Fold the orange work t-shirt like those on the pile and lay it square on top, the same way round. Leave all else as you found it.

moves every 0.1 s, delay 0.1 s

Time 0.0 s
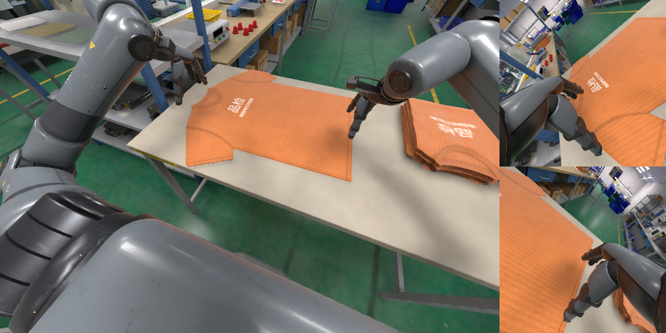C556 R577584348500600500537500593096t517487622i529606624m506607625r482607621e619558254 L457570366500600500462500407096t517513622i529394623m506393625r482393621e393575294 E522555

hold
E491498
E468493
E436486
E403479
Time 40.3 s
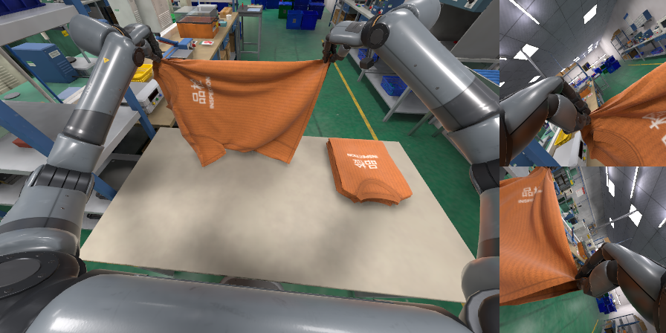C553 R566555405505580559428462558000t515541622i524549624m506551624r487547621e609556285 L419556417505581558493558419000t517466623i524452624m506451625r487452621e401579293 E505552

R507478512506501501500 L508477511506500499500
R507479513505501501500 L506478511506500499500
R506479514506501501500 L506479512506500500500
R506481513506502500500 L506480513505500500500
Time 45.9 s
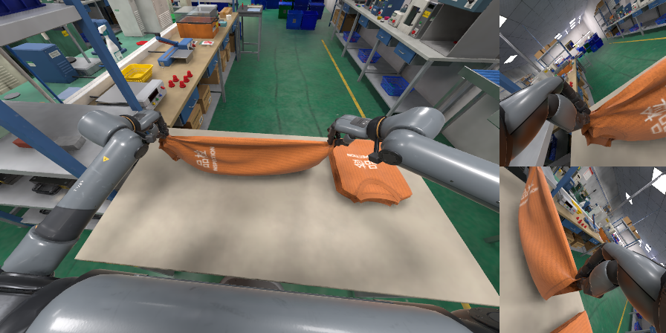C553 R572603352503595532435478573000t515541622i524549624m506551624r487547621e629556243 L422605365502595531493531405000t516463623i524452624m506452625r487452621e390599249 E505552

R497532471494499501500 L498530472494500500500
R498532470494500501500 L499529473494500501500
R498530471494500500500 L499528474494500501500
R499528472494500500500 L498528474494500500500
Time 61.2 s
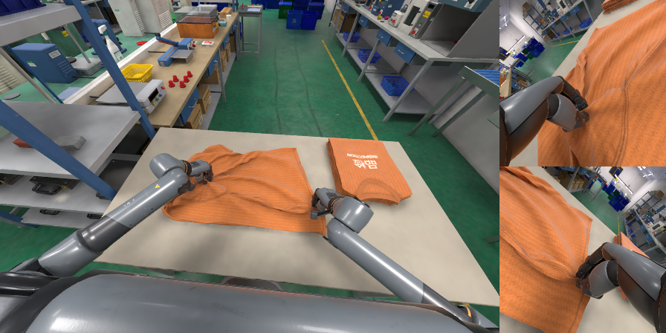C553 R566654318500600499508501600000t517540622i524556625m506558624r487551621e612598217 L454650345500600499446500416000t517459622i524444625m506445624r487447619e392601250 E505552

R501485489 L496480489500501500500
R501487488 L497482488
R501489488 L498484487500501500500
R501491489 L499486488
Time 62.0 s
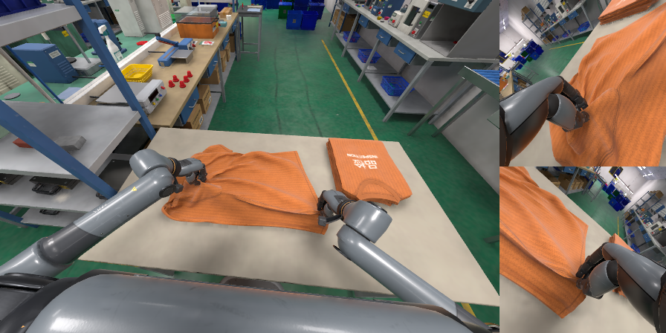C553 R566644310500600499508501600000t517540622i524556625m506558624r487551621e615592211 L452637336500600499444499417000t517459622i524444625m506445624r487447619e386594244 E505552

hold
hold
hold
hold
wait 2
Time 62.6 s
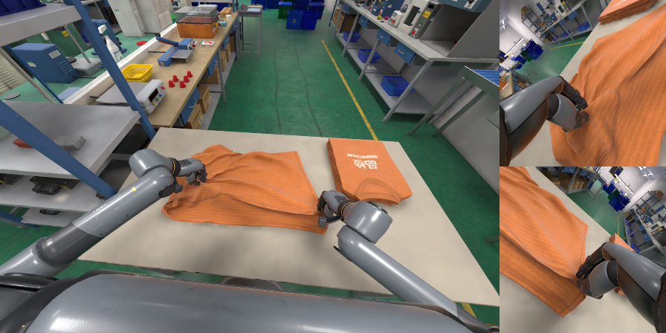C553 R566644309500600499508501600000t517540622i524556625m506558624r487551621e615592211 L452637336500600499444499417000t517459622i524444625m506445625r487447619e386594244 E505552

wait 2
B494500500
B481500500
B466500500
B454500500
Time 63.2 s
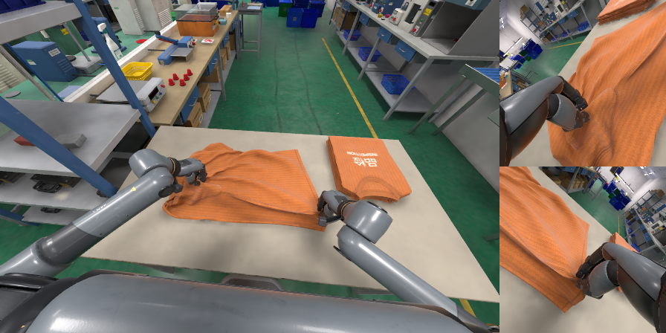C553 R566645309500600498508502600000t517540622i524556625m506558624r487551621e615592210 L452637335500600498444499417000t517459622i524444625m506445625r487447619e386593243 E505552

B448500499
B449500499
B457500500
B470500500
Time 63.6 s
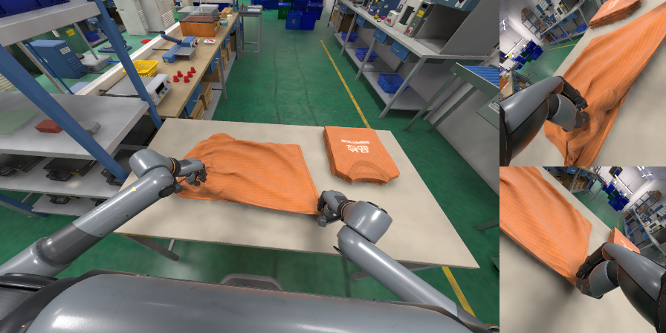C552 R566644310500600499508501600000t517540622i524556625m506558624r487551621e616592215 L452637336500600499444500417000t517459622i524444625m506445625r487447619e386594248 E505552

B487500500
L500502504
hold
hold
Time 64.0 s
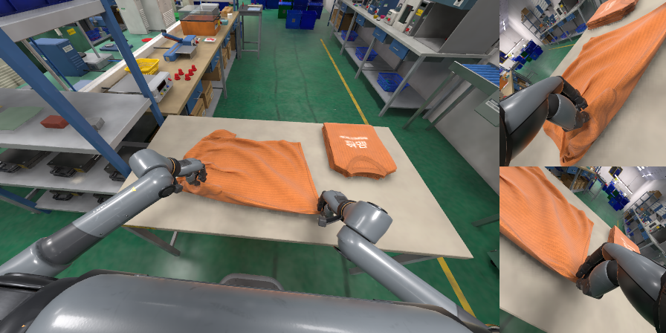C553 R566644309500600499508501600000t517540622i524556625m506558624r487551621e615592210 L452637336500600499444499417000t517459622i524444625m506445625r487447619e386594244 E505552

hold
hold
hold
hold
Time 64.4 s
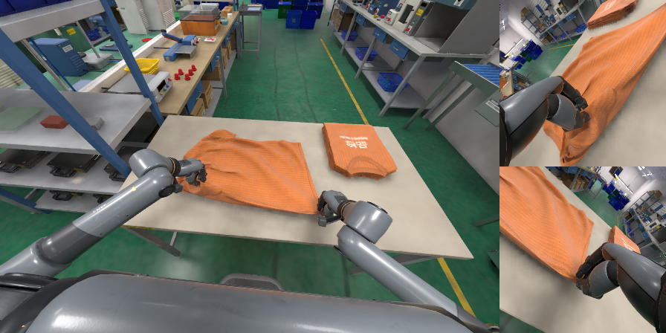C553 R566644310500600499508501600000t517540622i524556625m506558624r487551621e615592211 L452637336500600499444499417000t517459622i524444625m506445625r487447619e386594244 E505552

hold
hold
hold
R500501497 L499501494500499500500
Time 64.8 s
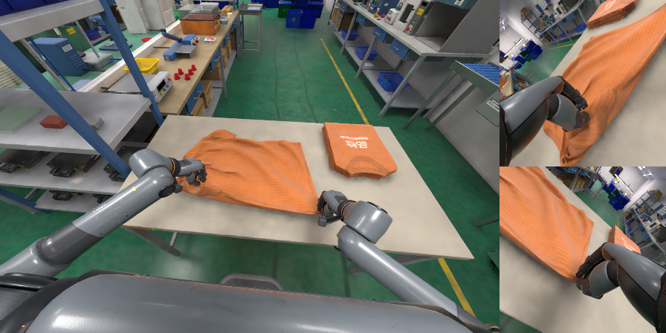C553 R566644309500600499508501600000t517540622i524556625m506558624r487551621e615592211 L452637336500600499444499417000t517459622i524444625m506445625r487447619e386594244 E505552

R500502495 L498502489500498500500
R500503493 L497503484500497500500
R500504492 L497504481500496500500
R500506492 L497506478500496500500
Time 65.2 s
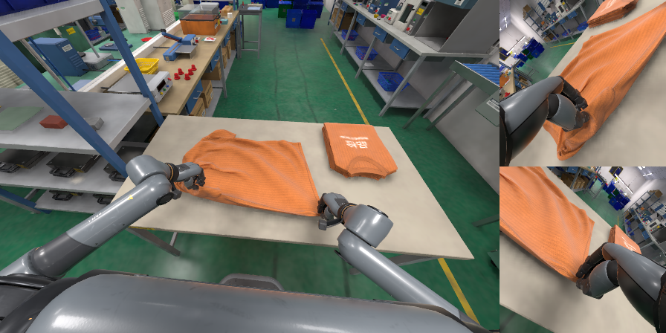C553 R566645307500600499508501600000t517540622i524556625m506558624r487551621e615591209 L451638331500600499447499416000t516459622i524444625m506445625r487447619e385593239 E505552

R500507491 L496507476500496500500
R501508490 L496508475500495501500
R501507489 L496508475500495501500
R501506491 L498507480500496500500
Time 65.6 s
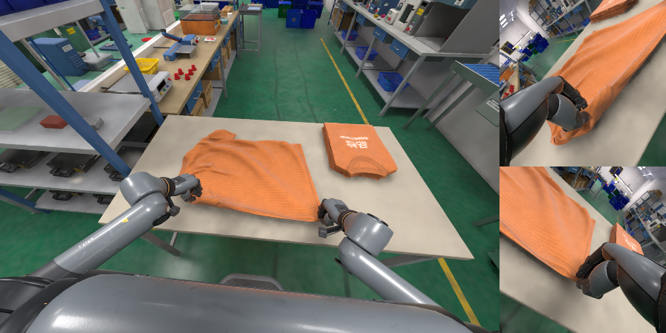C553 R566648303500600499508501600000t517540622i524556625m506558624r487551621e614591205 L450641320500600499453499412000t516459622i524444625m506445625r487447619e386593227 E505552

R500504494 L499505486
R500503496 L499504490500498500500
R500504497 L498504492500497501500e484476502
R501504496 L498505490e464443524
